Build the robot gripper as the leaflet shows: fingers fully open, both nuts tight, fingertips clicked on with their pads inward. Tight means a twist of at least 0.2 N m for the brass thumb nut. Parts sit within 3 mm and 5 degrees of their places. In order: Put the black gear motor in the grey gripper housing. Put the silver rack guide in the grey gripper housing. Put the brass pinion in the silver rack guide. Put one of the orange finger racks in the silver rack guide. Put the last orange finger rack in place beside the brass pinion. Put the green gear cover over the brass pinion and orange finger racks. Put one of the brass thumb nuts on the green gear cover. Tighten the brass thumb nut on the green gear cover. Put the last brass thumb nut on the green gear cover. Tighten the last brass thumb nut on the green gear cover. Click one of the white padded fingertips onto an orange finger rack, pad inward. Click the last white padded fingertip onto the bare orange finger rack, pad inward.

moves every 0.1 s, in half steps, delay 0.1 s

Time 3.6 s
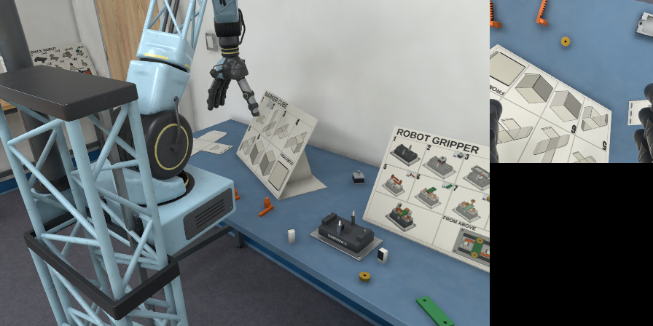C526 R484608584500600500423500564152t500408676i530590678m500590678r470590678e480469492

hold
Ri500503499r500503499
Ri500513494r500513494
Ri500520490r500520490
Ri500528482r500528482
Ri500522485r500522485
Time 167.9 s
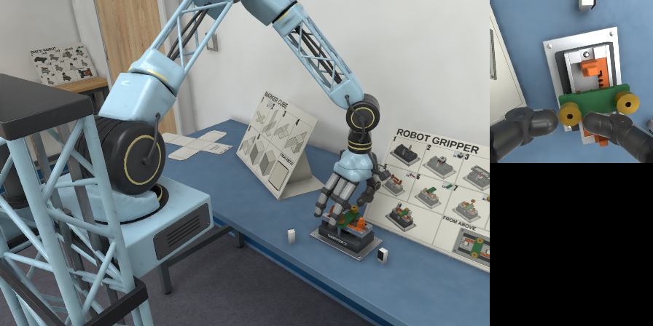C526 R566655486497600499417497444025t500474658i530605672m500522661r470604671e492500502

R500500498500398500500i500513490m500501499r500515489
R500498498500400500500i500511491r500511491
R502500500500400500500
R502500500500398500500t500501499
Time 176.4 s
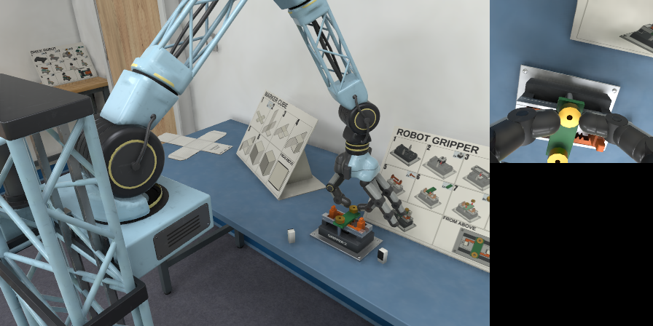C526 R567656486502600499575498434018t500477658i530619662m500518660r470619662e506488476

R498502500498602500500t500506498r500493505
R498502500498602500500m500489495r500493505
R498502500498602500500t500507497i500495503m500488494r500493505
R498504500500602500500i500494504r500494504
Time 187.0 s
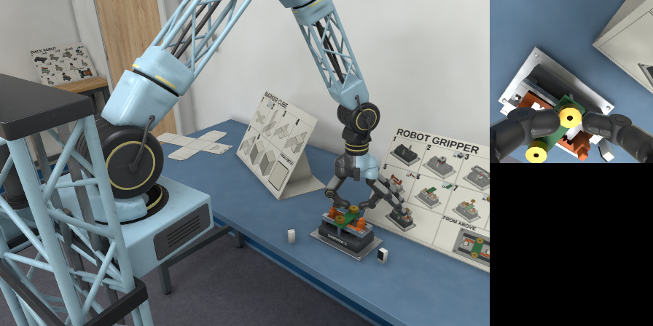C526 R567656486503600500598497479020t500477658i530624657m500520660r470624657e508487471

R502502498500502500500t500499500m500499500
R500502498500504500500t500502498i500498502m500495497r500498502
R500500500500514500500t500507496i500495504m500491494r500493506
R498500500500528500500t500510495i500493506m500486492
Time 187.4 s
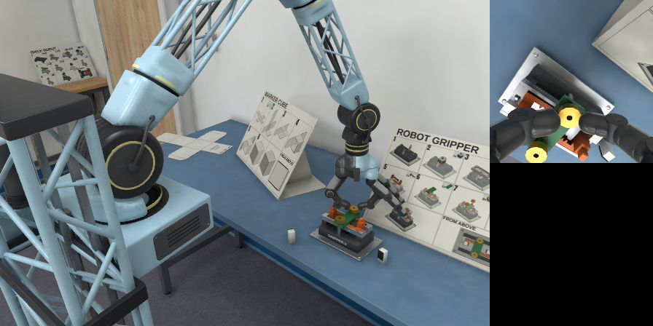C526 R567656486503600499597497477018t500477658i530624657m500518660r470624657e508487471

R498500500500548500500i500492506r500492506
R500500498500566500500t500511495i500492506m500485492r500492506
R500500498500584500500i500492506r500492506
R498502498500598500500i500492505r500492505
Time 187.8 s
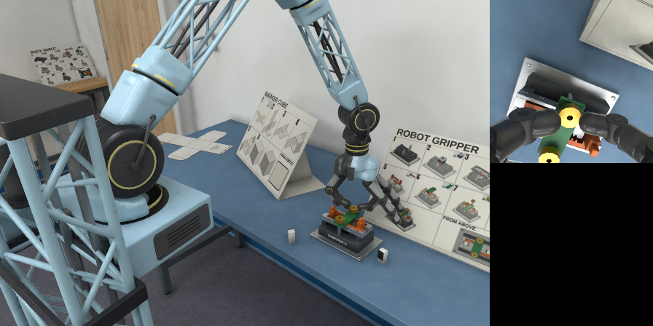C526 R567656486502600499585498448017t500477658i530616664m500518660r470615664e506488475

R498502498498604500500i500492505r500492505
R498502498498604500500i500492505r500492505
R498502498498604500500i500492505r500492505
R498502498500604500500i500492504m500484492r500492505
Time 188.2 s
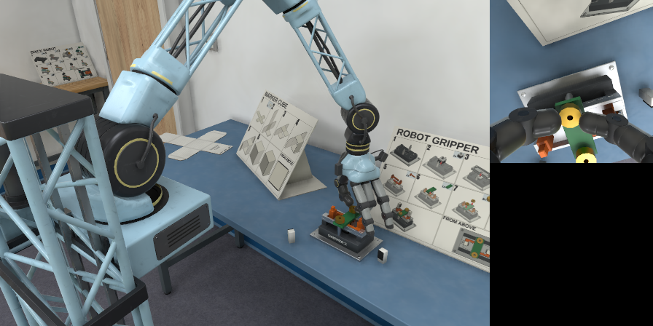C526 R567656486501600498529498404017t500478658i530607670m500518660r470606671e501492486

R498502500500604500500i500492504r500494503
R498502500498604500500i500493504
R498502500498602500500
R498502500498600500500r500497501
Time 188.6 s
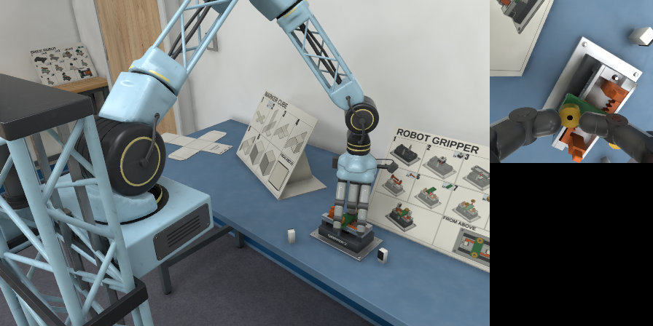C526 R566656486499600498455498411017t500477658i530597675m500518660r470598675e495497496

R498504500500598500500
R498504500500598500500
R498504500500594500500
R498504500500586502500
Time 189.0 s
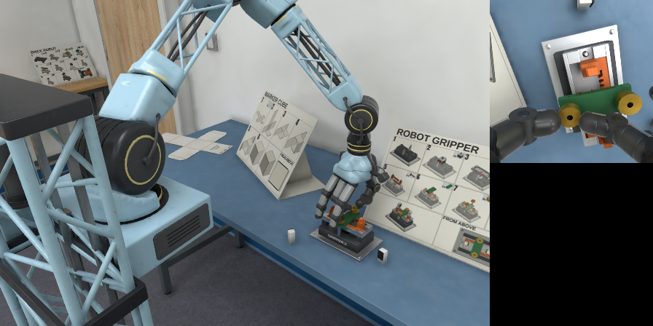C526 R566656486498600500407498463017t500478658i530595677m500518660r470595676e491502505

R498504500500570502500
R498502500500552500500e488522525
R498502500498530500500
R498502500498512500500
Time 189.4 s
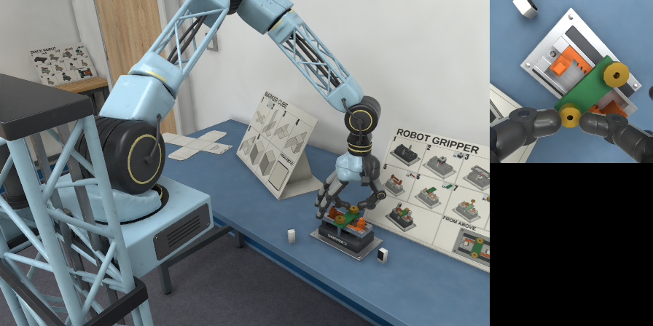C526 R566656486498600501401498514017t500478658i530595677m500518660r470595676e488507510

hold
hold
Rt500507496m500489494
R500502498500496502500t500502499m500497499
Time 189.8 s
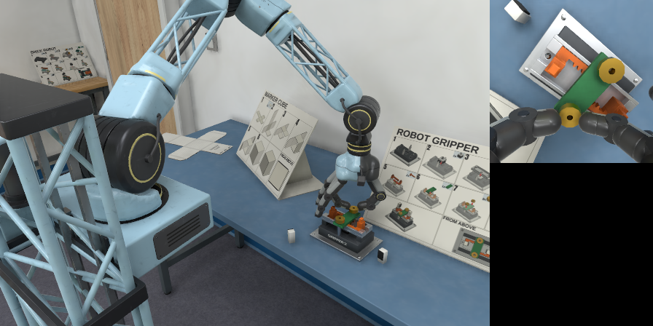C526 R566656486498600500402498520017t500477659i530595677m500518660r470595676e487508512

R500498498500482502500t500499500m500501500
R500496498500466500500
R500496498500444500500t500498500m500502500
R500496500500426500500t500498500
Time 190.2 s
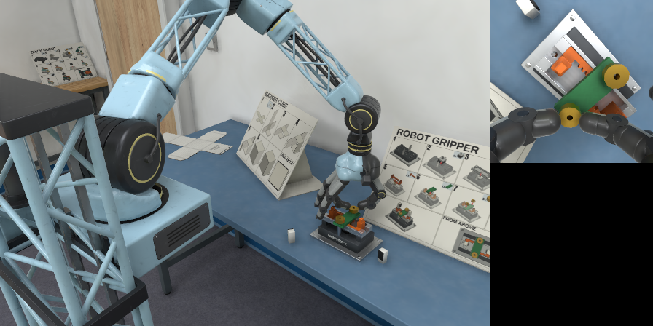C526 R566656486497600500400497503018t500477658i530595677m500518660r470595676e488507510

R500498500500412500500t500496500m500504500
R500500498500406500500i500507497m500504500r500507497
R500500498500400500500t500499500i500517491r500517491
R500500498500398500500i500517490r500520489
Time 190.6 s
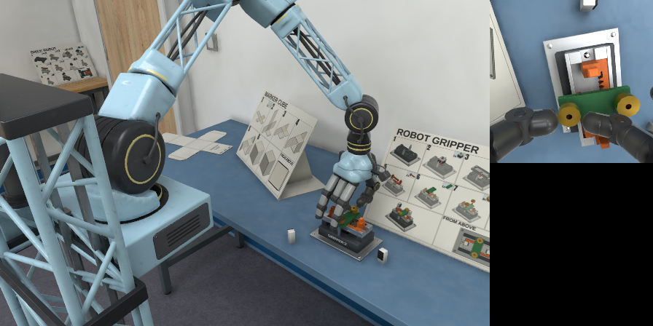C526 R566656486498600498418497443025t500474658i530598675m500522661r470598675e491502504

R500498500502398500500i500514491r500516489
R500498500502398500500i500511492r500512491
R502498500500396500500i500512490r500510492
R500500500500392500500i500510492
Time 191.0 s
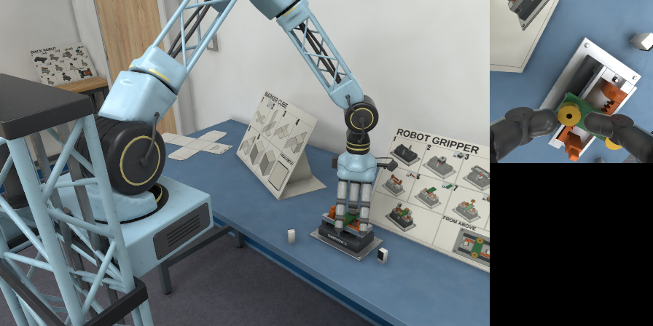C526 R566656486500600498479498402026t500474658i530616664m500523661r470618662e496495495

R500500500500392500500r500504496
R500500498500392500500
R502498500500392500500r500501499
R502500502500392500500r500505496
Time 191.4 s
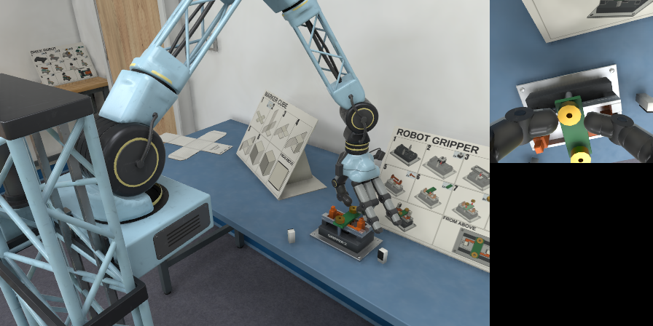C526 R566656486502600498555497416026t500474658i530625657m500523661r470620661e501490484

R502500502502400500500r500505496
R502500500502410502500
R502500500500428500500
R502504502500446500500
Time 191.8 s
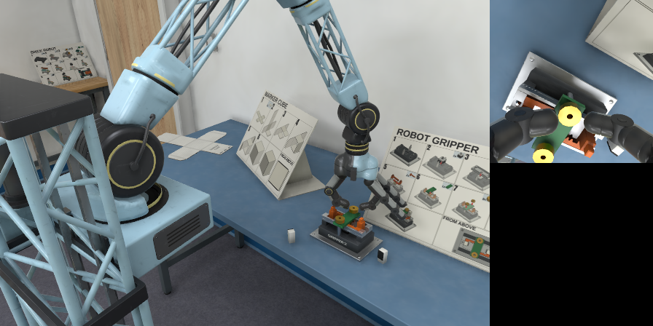C526 R567656486502600499596498471026t500474658i530625657m500523661r470624658e507488473

R500504502500468500500
hold
hold
Rt500500499
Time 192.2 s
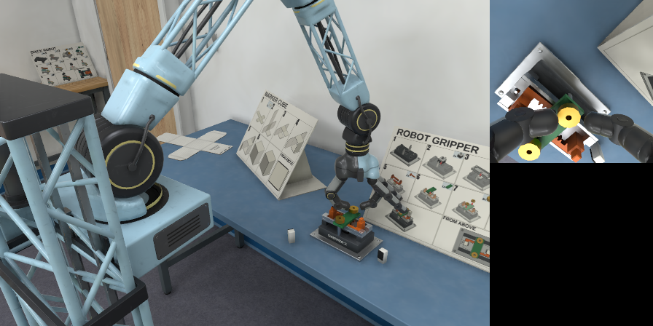C526 R567656486503600500600497491025t500475658i530625657m500523661r470623658e509487470

hold
Rm500499499
Rt500504500m500495499
R498500500t500505500m500494499
Rm500495500
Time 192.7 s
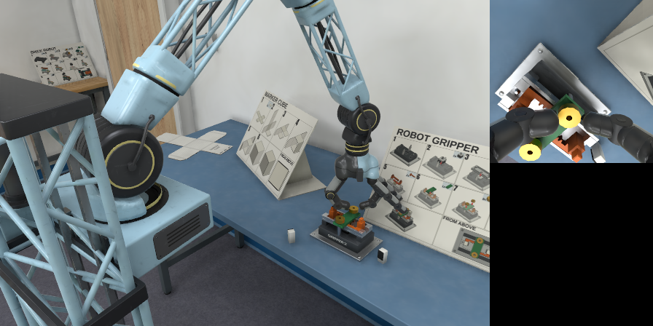C526 R567656486503600500600497491022t500476657i530625657m500521660r470623658e509487470

R498502500t500499500m500495500
Rt500499500m500499500
R500502500500502500500t500503498i500498502m500493497r500499501
R498502500500512500500t500507497i500494505m500489494r500495504
R498502500500526500500t500509495i500492507m500486492r500491507
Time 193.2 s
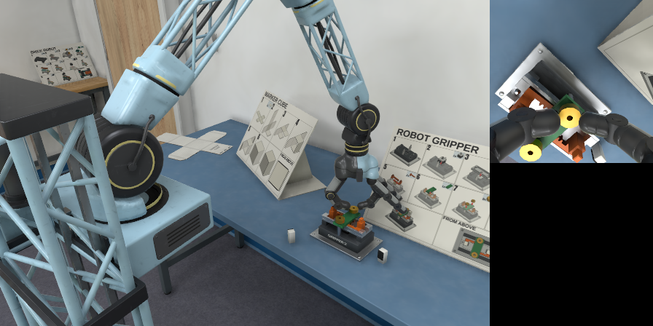C526 R567657486503600500599497490018t500477658i530624657m500518660r470623658e509487470

R498500498500546500500i500492507r500491507
R498500498500566500500t500510495i500492506m500484492r500492506
R498500498500586500500i500492506r500492505
R496500498500600500500i500493505r500492505
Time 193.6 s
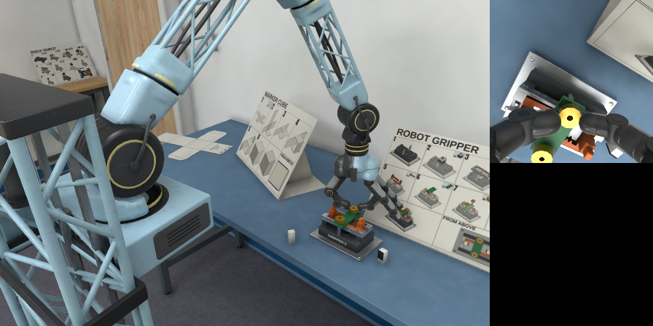C526 R567657486503600499592497460017t500477658i530615665m500518660r470614666e507488474

R496500498500608500500i500493505r500492505
R498500498500610500500i500495503r500492505
R498502498500610500500r500492505
R496502498498610500500
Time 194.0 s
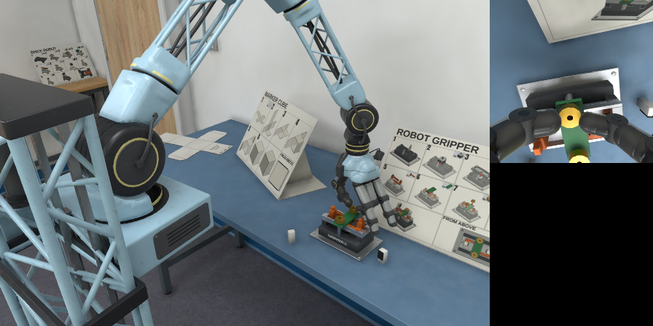C526 R567656486501600498541498409017t500477658i530607671m500518660r470604672e501491485

R496502498498608502500i500498501
R496502500500604500500i500496502r500499500
R496502500500604500500
R496502500498604500500i500496502
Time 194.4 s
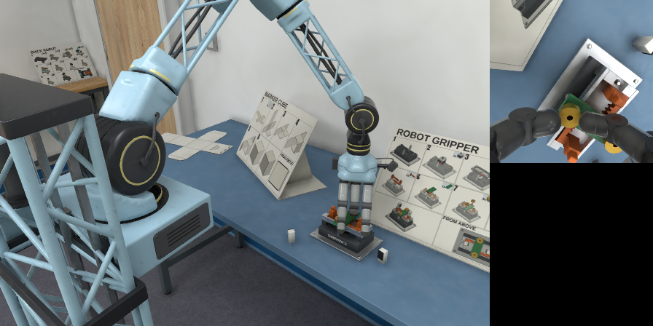C526 R566656486499600498465498406017t500477658i530604672m500518660r470599675e496496496

R498502500498602502500i500496502r500498501
R496502500500600500500
R496502502500598500500
R498502502500592500500i500497501r500498501
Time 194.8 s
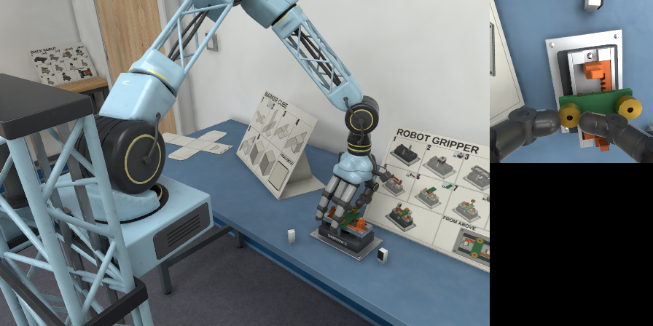C526 R566656486498600499411498455017t500477658i530600674m500518660r470598675e491502505

R498502502500580502500
R498502502500560500500
R498504500498540500500i500497501r500499500
R498502500498520500500
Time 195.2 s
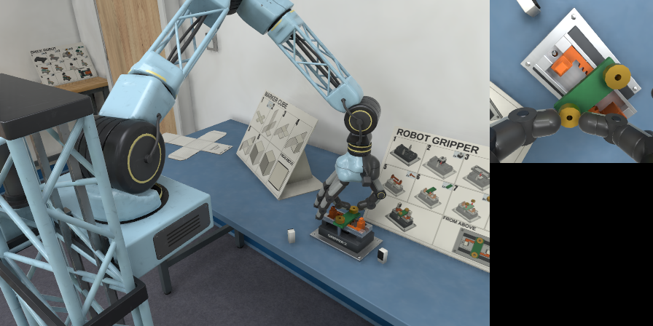C526 R566656486498600501401498511017t500477658i530597675m500517660r470596676e488507510

R498502500500506502500
hold
hold
Rt500507497m500490495
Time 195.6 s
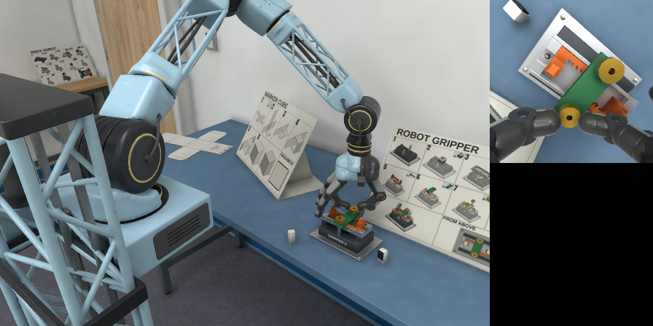C526 R566656486497600501402497520017t500477658i530595676m500517660r470595676e488508511

R498502500500494500500t500502499m500497499
R498498500500482500500t500499500m500501500
R498496498500466500500
R500496498500444500500t500499500m500502500e505488486
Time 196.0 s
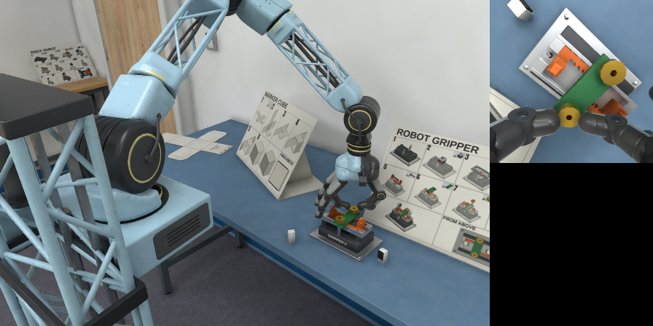C526 R566656486498600501401498512018t500476658i530595676m500517660r470595676e488507511

R500498498500426500500t500498500m500502500
R500500500500412500500t500496500m500504500
R500500498500404500500i500504498m500504500r500504498
R500498498500402500500t500499500i500515492m500504500r500516491
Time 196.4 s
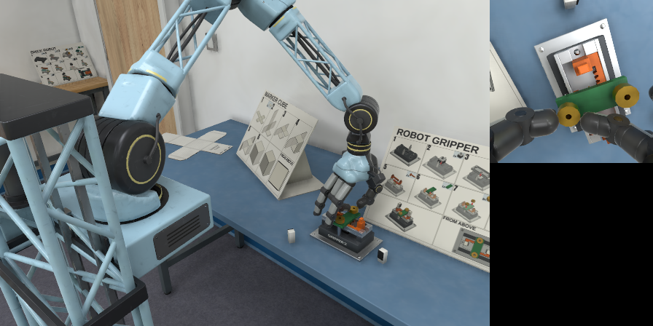C526 R566656486498600499409498458023t500474658i530595676m500520660r470595676e490504506

R500500498500402500500i500520489r500520489
R502500498500400500500t500501500i500520488r500519488
R502500498500398500500i500516488r500515489
R502498500500396500500t500501500i500511491r500506494
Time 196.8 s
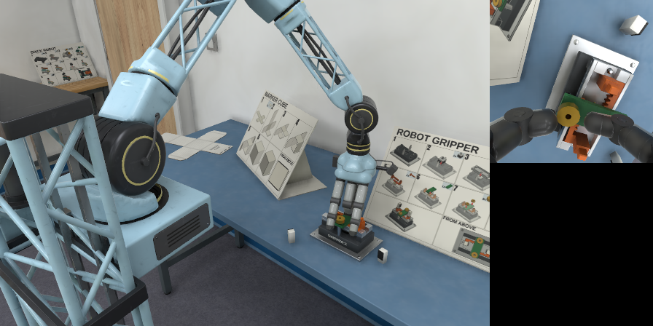C526 R566656485499600498460497409026t500474658i530615665m500523660r470616664e494498498

R500498500500394500500i500507494r500504496
R502500500500394500500r500505496
R502500500500394500500
R502500502502392500500i500501499r500505496
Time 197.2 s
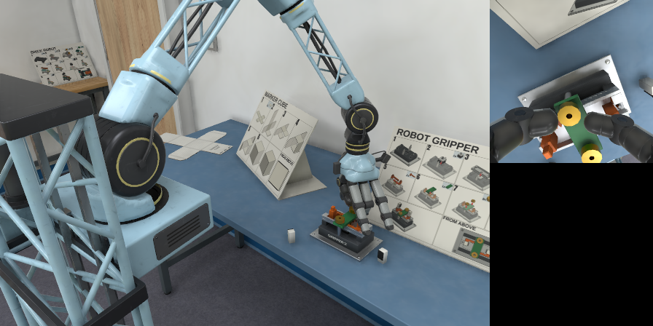C526 R567656485501600497535497406026t500474658i530624657m500523660r470617663e499492488

R502500502502392500500r500505496
R502498500500398500500r500504497
R502498502500408500500
R500500502500426500500
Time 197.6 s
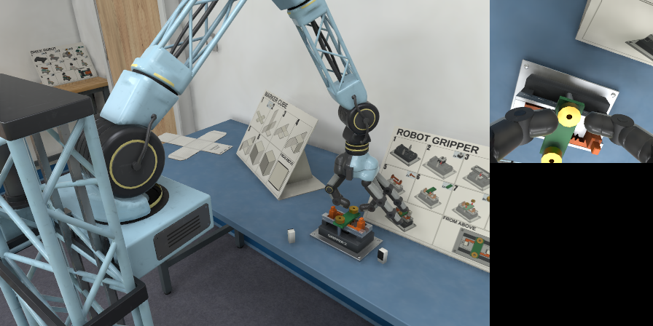C526 R567656486503600499590497456026t500474658i530624657m500523660r470623659e505489477

R500504502502446500500
R500506502502466500500
hold
R500502498500498500500
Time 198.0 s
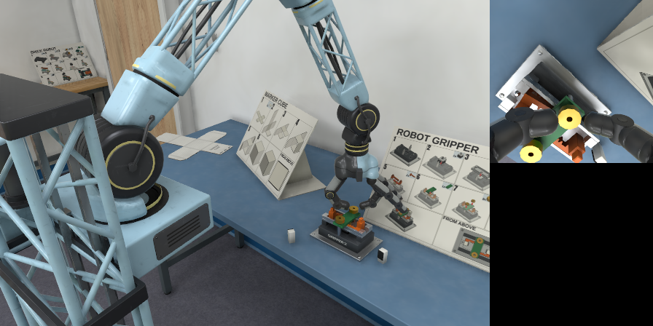C526 R567657487503600500600497491025t500475658i530625657m500523660r470624657e509487471

hold
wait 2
Rt500503500m500496500
R498502498t500505500m500495500
Rm500495500
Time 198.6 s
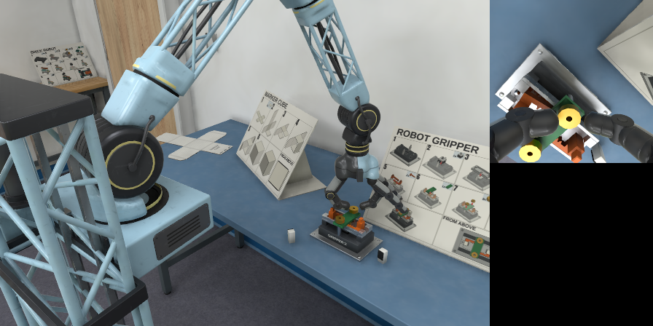C526 R567657486502600500599498490024t500475658i530625657m500523660r470624657e509488470

Rt500499500m500494500
R500502500500502500500t500499499m500499499
R500502500500506500500t500503498i500497503m500493496r500497503
R498500500500516500500t500503498i500495504m500496497r500495504
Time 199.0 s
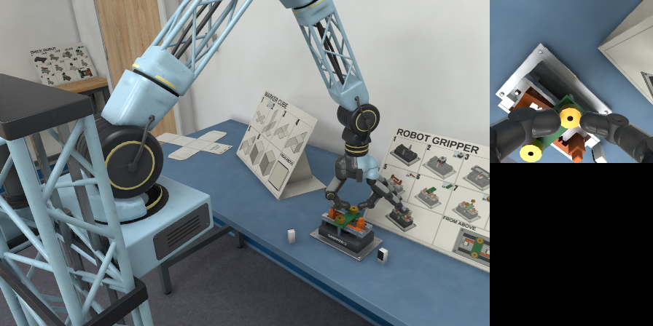C526 R567657486503600500599497490019t500477658i530625657m500519661r470624657e509488470

R498498498500532500500t500503499i500494505m500495498r500494505
R498500498500554500500i500495504r500496503
R498500498500574500500t500503499i500496503m500495498r500497503
R498500498498592500500t500504499i500496503m500494498r500496503
